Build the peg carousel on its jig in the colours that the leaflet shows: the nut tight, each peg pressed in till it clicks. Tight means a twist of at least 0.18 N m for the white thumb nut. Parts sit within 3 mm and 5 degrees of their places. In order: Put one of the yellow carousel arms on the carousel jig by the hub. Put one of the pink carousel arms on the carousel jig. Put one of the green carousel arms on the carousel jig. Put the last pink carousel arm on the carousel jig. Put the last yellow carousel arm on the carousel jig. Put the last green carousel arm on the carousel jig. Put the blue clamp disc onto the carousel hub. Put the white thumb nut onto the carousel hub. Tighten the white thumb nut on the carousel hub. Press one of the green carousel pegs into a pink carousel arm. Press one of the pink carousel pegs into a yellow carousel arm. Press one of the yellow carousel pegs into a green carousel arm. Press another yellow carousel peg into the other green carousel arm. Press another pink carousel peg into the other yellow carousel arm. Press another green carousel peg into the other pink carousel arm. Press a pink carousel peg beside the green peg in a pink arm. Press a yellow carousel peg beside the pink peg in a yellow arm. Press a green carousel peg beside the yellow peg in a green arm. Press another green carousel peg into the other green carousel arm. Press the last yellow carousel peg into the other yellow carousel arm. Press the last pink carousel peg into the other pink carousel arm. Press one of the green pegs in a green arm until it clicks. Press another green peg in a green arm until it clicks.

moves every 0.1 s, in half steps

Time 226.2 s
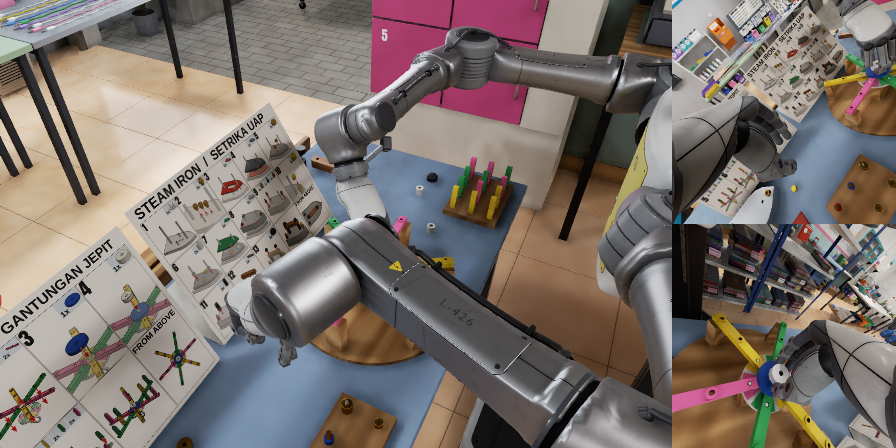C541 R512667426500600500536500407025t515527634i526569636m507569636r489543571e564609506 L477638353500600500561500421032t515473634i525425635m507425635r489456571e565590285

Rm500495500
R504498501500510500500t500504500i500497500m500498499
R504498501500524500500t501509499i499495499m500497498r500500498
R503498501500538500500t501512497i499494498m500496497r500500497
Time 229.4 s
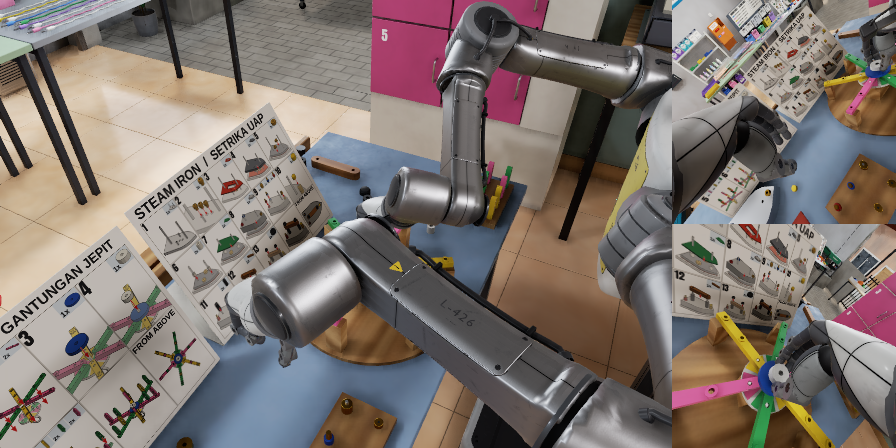C541 R513668427500600500465500594022t515529634i526568635m507566635r489547560e561590477 L477638353500600500561500421032t515473634i525425635m507425635r489456571e565590285

Rt499513497
Rt499513497
Rt499513497
Rt499512498m500497499
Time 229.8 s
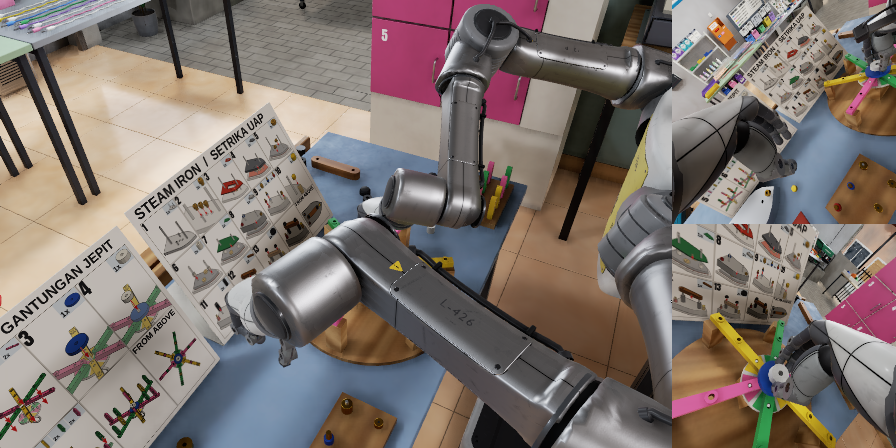C541 R513668427500600500469500595022t515528634i526568635m507566635r489547560e561590477 L477638353500600500561500421032t515473634i525425635m507425635r489456571e565590285

Rt500505499i500498499m500499499
Rt500500499i500501500m500501500
Rt500499500
R503498501i500501500m500501500
Rt500499500i500501500m500501500
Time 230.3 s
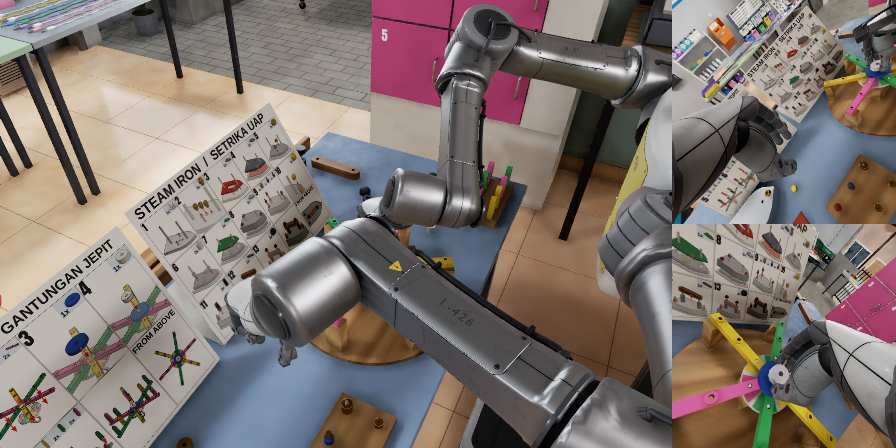C541 R513668427500600500469500595026t514526634i526569635m507567635r489547560e561590477 L477638353500600500561500421032t515473634i525425635m507425635r489456571e565590285

Rt500499500i500503500m500502500
Rt499495499i500507500m500507500r500499502
Rt499492500i500510500m500513500r500498505
Rt499494500i500509500r500497507
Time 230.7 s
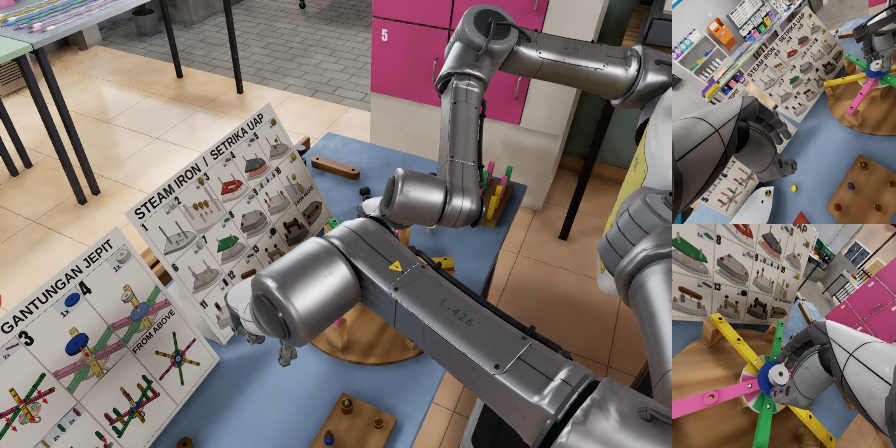C541 R513668427500600500469500595041t514520634i526578635m507577635r489545564e561590477 L477638353500600500561500421032t515473634i525425635m507425635r489456571e565590285

Rt500497500r500498507
Rt500501500r500499506
hold
R503498501500488500500
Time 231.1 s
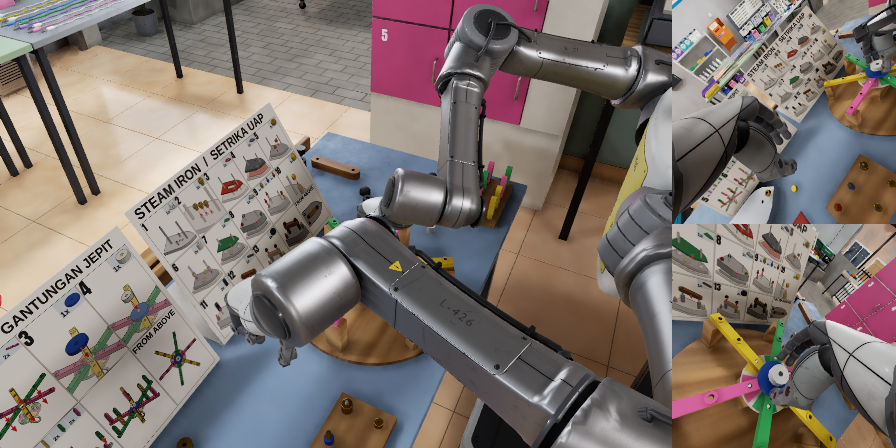C541 R513668427500600500468500595045t514520634i526581635m507581635r489544571e561590476 L477638353500600500561500421032t515473634i525425635m507425635r489456571e565590285

R503498501500470500500r500500501
R501498502500448500500
R501498502500428500500
R502498499498420501500e512486563
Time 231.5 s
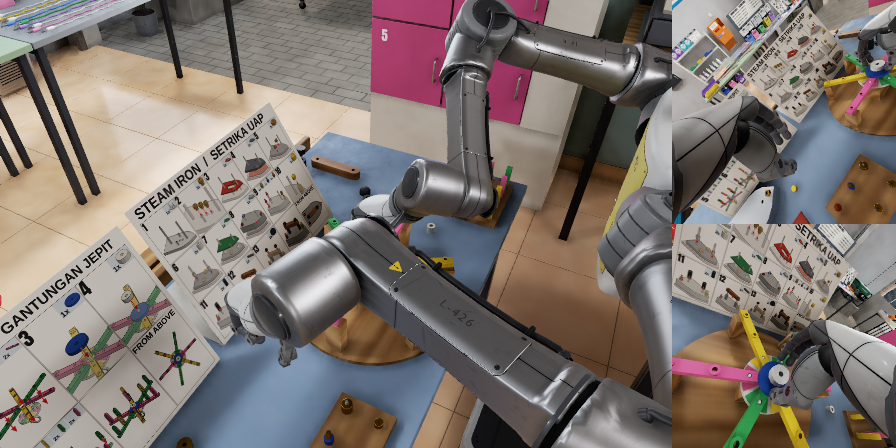C541 R512668427500600501430500572045t514520634i526581635m507581635r489544571e562588484 L477638353500600500561500421032t515473634i525425635m507425635r489456571e565590285

R502498499498418501500e515490569
R500498500498416501500e517498574
R501498502498416501500e518506576
R502496499497416499500e520510576
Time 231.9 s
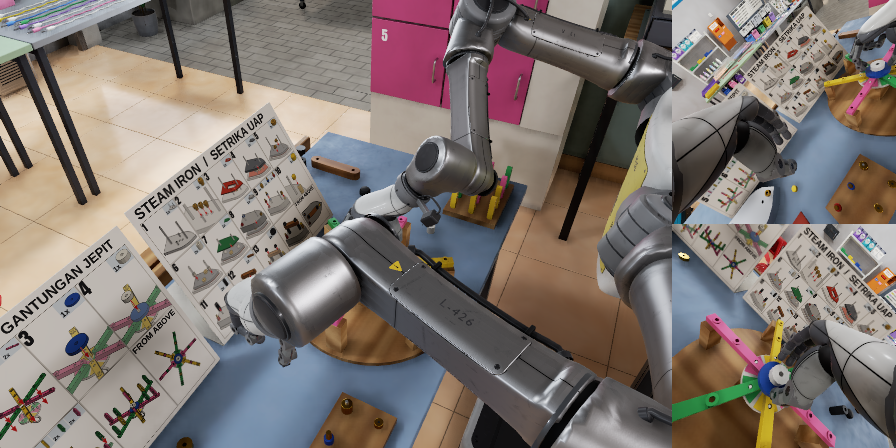C541 R512668427500600501401500516045t514520634i526581635m507581635r489544571e566586500 L477638353500600500561500421032t515473634i525425635m507425635r489456571e565590285

R504498499497416499500e520514571
R502498499498418501500e522510562
R503498501498418501500e522504550
R503498501497416499500e519490534
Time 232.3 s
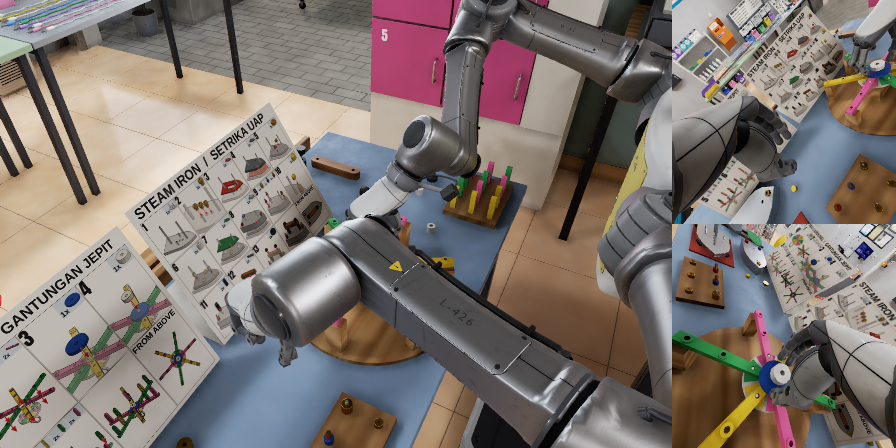C541 R513668426500600502411501454045t514520634i526581635m507581635r489544571e571587512 L477638353500600500561500421032t515473634i525425635m507425635r489456571e565591285

R503498501497416497500e515464508
R503496501496426499500e510446480
R500494500496440501500e503456470
R497494499498446501500e492514496
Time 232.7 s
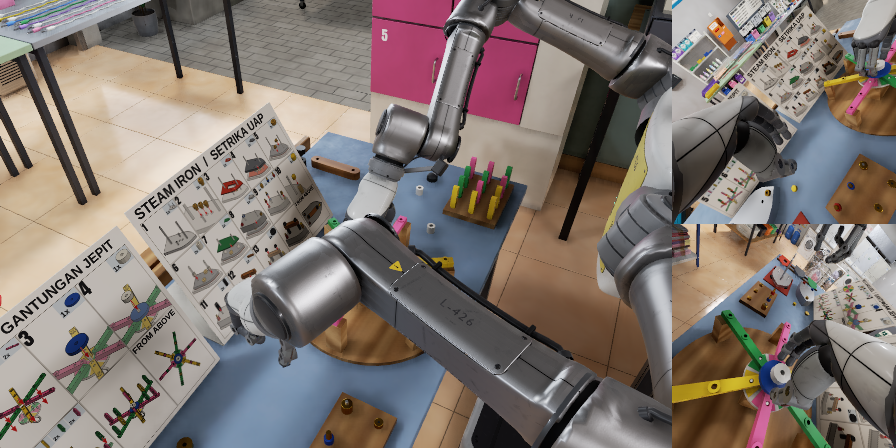C541 R512668426499600501447501415045t514520634i526581635m507581635r489544571e573578511 L477638353500600500561500421032t515473634i525425635m507425635r489456571e565590285

R501496497500440500500e481598533
R504498501499430498500e474636531
R504498505499422498500
R504498501499416498500
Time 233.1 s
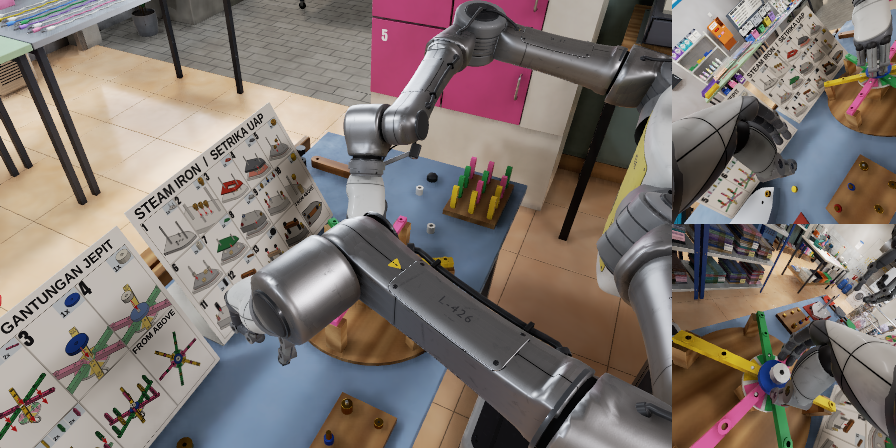C541 R512668427499600500499500400045t514520634i526581635m507581635r489544571e569600515 L476638354500600500561500421032t515473634i525425635m507425635r489456571e565590285

R503498497499424498500
R503498497499442498500
R503498501502464499500e482514457
R503498503
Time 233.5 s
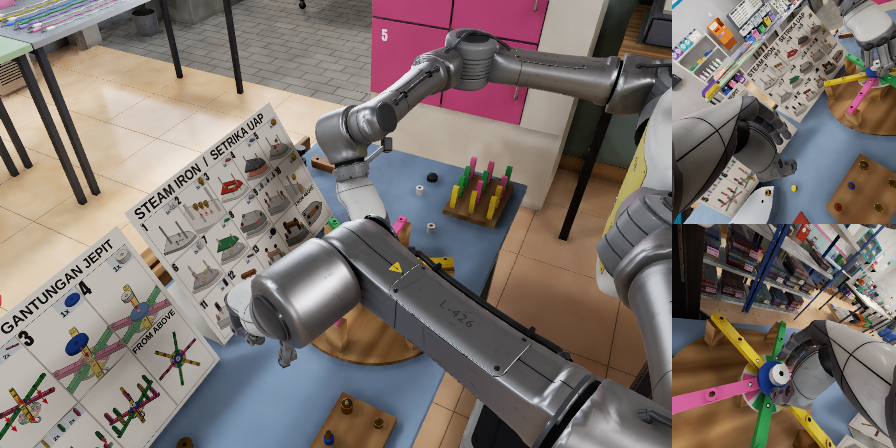C541 R512668426500600500536500407045t514520634i526581635m507581635r489544571e564610507 L477638353500600500561500421032t515473634i525425635m507425635r489456571e565591285

hold
hold
R503500501500500500500
hold
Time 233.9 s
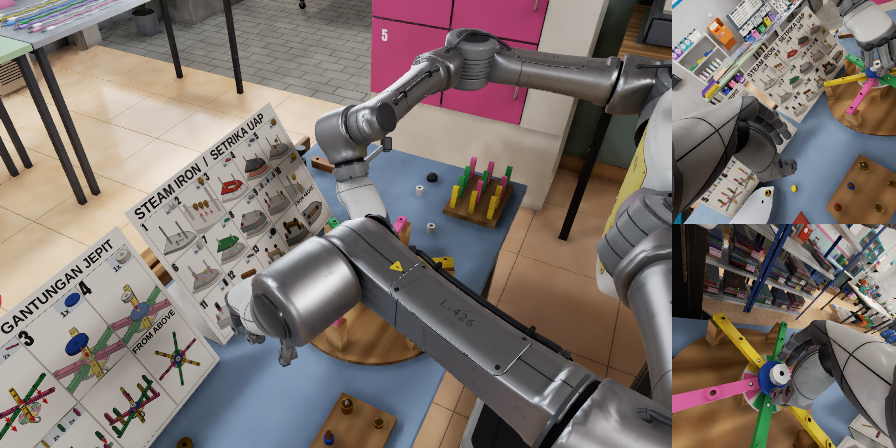C541 R512668426500600500536500407045t514520634i526581635m507581635r489544571e564610506 L477638353500600500561500421032t515473634i525425635m507425635r489456571e565591285

hold
Rt500503500i500497500m500497500
Rt501504500i500496500m500495500
Rt501504500i500496500
Rt501504500i500496500m500495500
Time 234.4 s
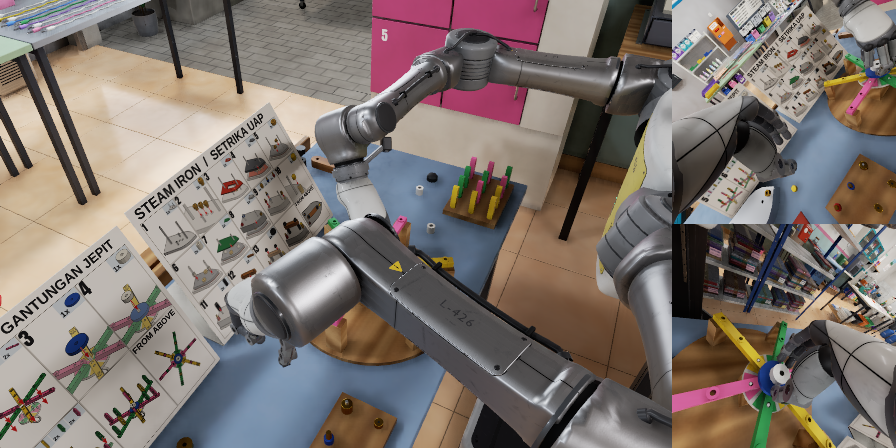C541 R512668426500600500536500407037t514524634i526577635m507576635r489544571e564610506 L477638353500600500561500421032t515473634i525425635m507425635r489456571e565591285

Ri500496500m500495500
Rt500503500i500496500m500495500
Rt500503500i500496500m500495500
Rt501503500i500496500m500495500
